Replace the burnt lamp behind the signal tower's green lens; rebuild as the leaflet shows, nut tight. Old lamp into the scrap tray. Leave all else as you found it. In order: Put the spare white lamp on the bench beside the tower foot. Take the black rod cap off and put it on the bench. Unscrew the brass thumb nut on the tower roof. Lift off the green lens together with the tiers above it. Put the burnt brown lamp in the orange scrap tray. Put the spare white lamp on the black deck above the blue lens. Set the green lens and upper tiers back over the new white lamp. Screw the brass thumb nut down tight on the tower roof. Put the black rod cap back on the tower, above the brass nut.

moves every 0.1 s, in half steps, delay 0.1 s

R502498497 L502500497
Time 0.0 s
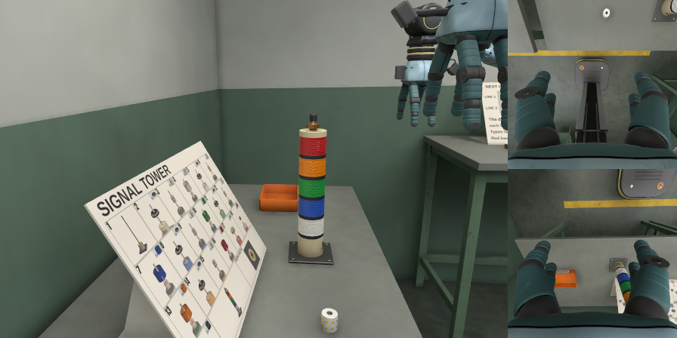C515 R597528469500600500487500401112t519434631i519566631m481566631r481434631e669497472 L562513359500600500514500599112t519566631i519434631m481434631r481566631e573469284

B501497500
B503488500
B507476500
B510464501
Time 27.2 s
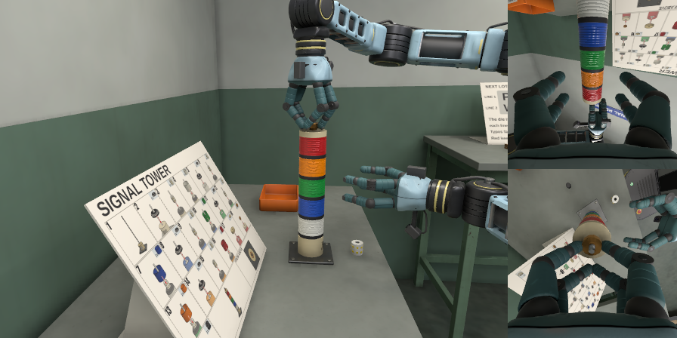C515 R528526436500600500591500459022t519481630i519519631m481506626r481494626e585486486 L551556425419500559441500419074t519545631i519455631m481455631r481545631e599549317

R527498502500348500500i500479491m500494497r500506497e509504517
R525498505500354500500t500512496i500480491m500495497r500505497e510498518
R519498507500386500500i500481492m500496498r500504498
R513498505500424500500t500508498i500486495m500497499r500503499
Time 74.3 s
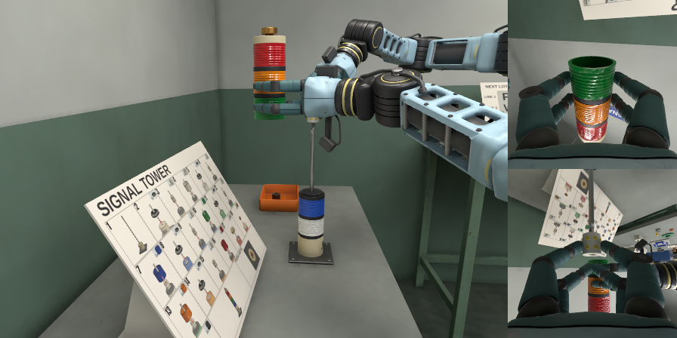C515 R529518440441567454561500421020t519482630i519517630m481505628r481494628e617490517 L507510416419500559441500419052t519534631i519466631m481466631r481534631e577526313

R503568499
R503588499
R503602499
R503606499
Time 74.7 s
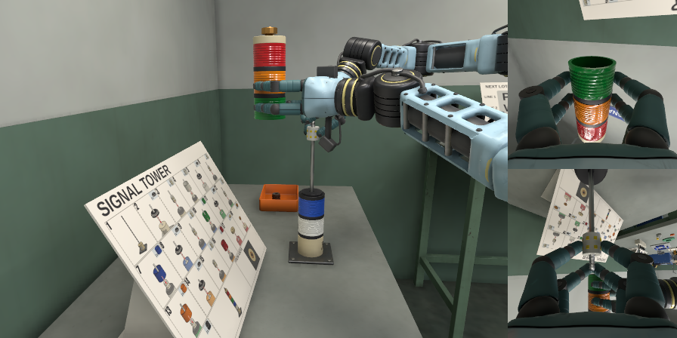C515 R529532440441567454561500421020t519482630i519517630m481505628r481494628e617494517 L507510416419500559441500419052t519534631i519466631m481466631r481534631e577526313

R504606498e492530493
R504602498e491528492
R504586498
R503566499
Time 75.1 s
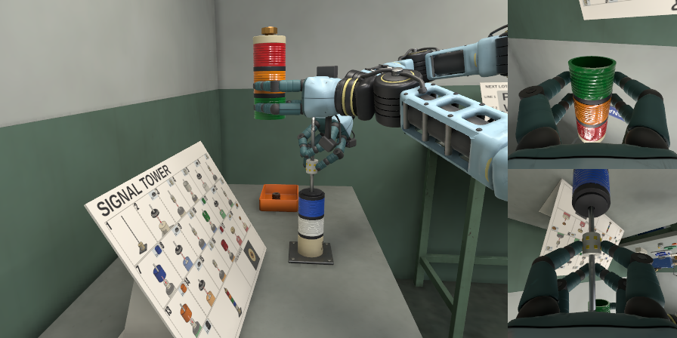C515 R529549440441567454561500421020t519482630i519517630m481505628r481494628e617499516 L507510416419500559441500419052t519534631i519466631m481466631r481534631e577526313

R503546499
R503534499t500509498i500484494m500491496r500509496 Lt500483496i501525494r501474493
R503520499t500503499i500494498m500497498r500503498
Rt500499500i500501500m500501500r500499500
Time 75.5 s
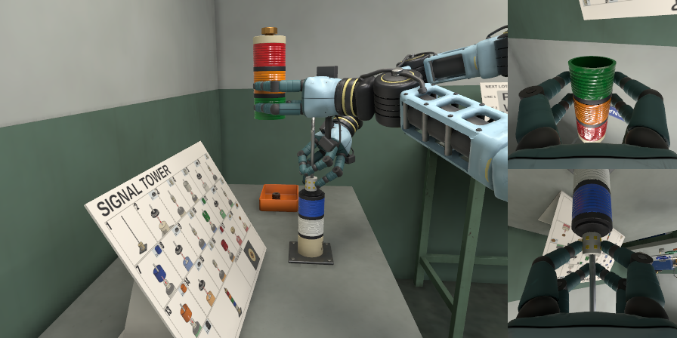C515 R529556440441567454561500421020t519481630i519518630m481506628r481494628e616502516 L507510416419500559441500419052t519533631i519465631m481466631r481534631e577526313

Rt500497500i500503500m500503500r500497500
Rt500495500i500505500m500505500r500495500
Rt500488500i500512500m500518502r500482502
Rt500491500i500509500m500519502r500482502
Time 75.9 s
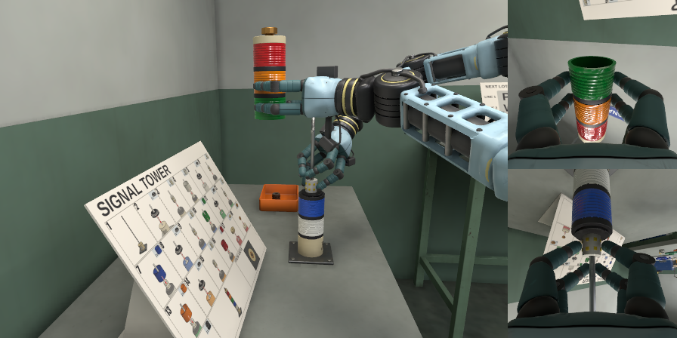C515 R529557440441567454561500421032t518475631i519523631m481512629r481488629e616502516 L507510416419500559441500419052t519533631i519465631m481466631r481534631e577526313

Rt500496500m500516502r500484502
Ri500502500m500509501
hold
hold
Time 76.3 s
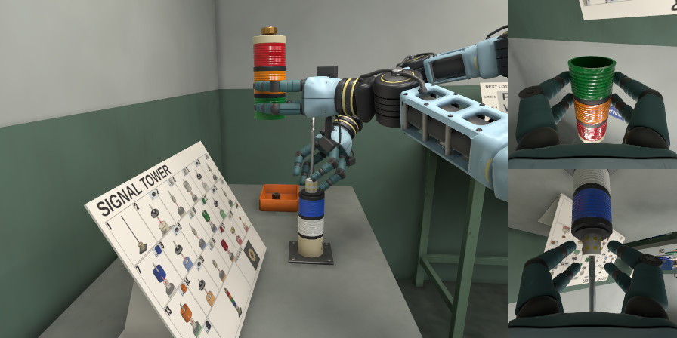C515 R529557440441567454561500421042t518471631i519529631m481528631r481472631e616502516 L507510416419500559441500419052t519533631i519465631m481466631r481534631e577526313

hold
R515486506m500501500
R528470516r500499500 L504498500
R546448532 L514498508
R559434546501498498500 L527496521
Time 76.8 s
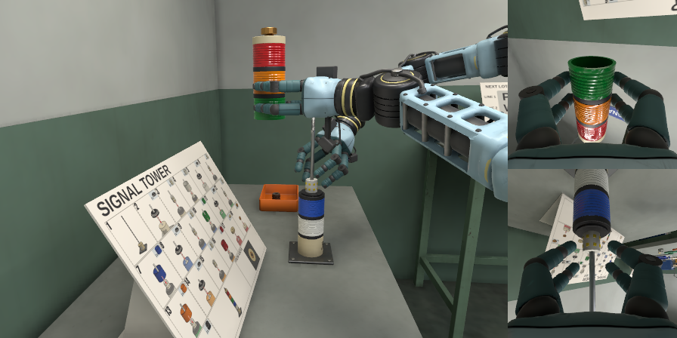C515 R532553442441567455561500421042t518471631i519529631m481529631r481472631e621500518 L507511417419500559441500419052t519533631i519465631m481466631r481534631e577526314

R563424558501494498500 L547496539
R561418570500488496500 L562496557
R556402582497484494500 L573498569
R552388589494480494500 L579498574
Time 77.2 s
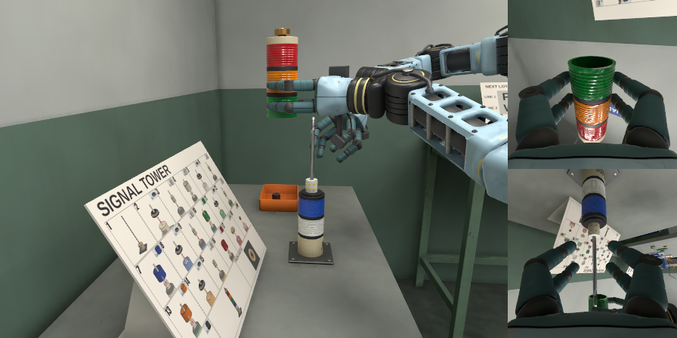C515 R542539454444568452564499423042t518471631i519529631m481529631r481471631e636494523 L516510425419500559441500419052t519533631i519465631m481466631r481534631e576529320

R541382580495472497500 L579498572
R530388564499464502500 L573498566
R518408541501464505500 L557498552
R511434525501470505500 L541498536
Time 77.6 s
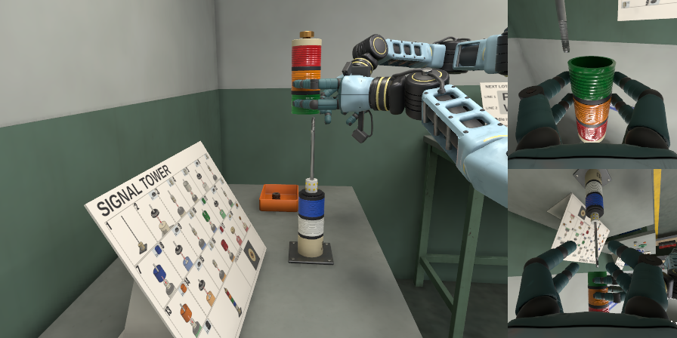C515 R548521466454568443576498436042t518471631i519529631m481529631r481471631e646491524 L528510437419500559441500419052t519533631i519465631m481466631r481534631e577533332

R506462510500480504500 L524498519
hold
hold
hold
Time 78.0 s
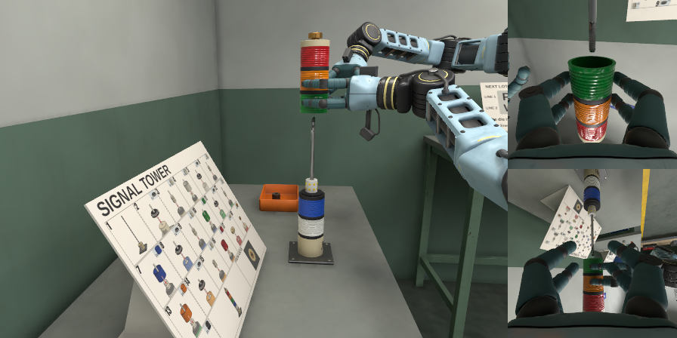C515 R549516468457567439582499443042t518471631i519529631m481529631r481471631e645490524 L531510440419500559441500419052t519533631i519465631m481466631r481534631e577534335

hold
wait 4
L503512499e499498497
L503526499
L503542499
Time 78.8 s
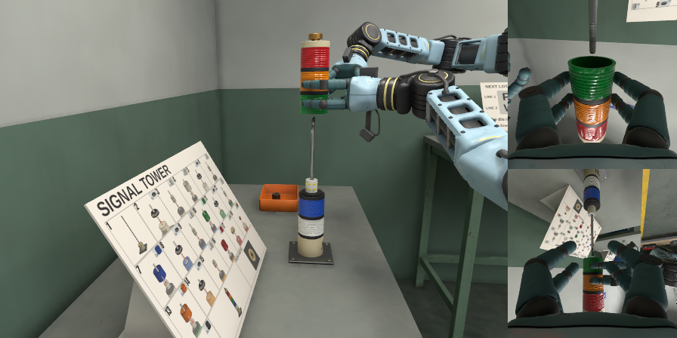C515 R549516468457567439582499443042t518471631i519529631m481529631r481471631e645490524 L531512440419500559441500419052t519533631i519465631m481466631r481534631e577534334

L501550498
L502552497
L502550497
L502548497
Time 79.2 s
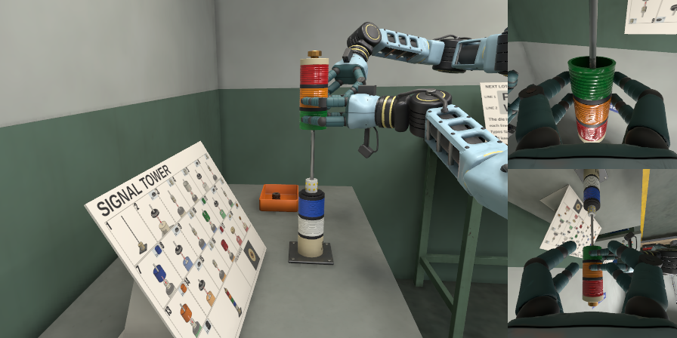C515 R549516468457567439582499442042t518471631i519529631m481529631r481471631e645490524 L531521440419500559441500419052t519533631i519465631m481466631r481534631e580537333

L502548497
L504550498
L504548498
L504548498
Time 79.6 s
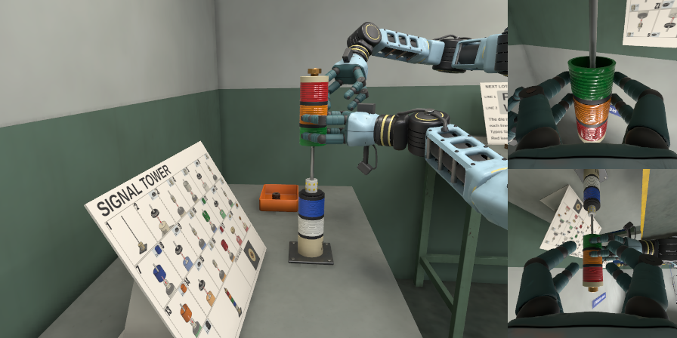C515 R549516468457567439582499442042t518471631i519529631m481529631r481471631e645490524 L531530440419500559441500419052t519533631i519465631m481466631r481534631e583540332

L502546497
L502548497
L502548497
L504548498e509508501
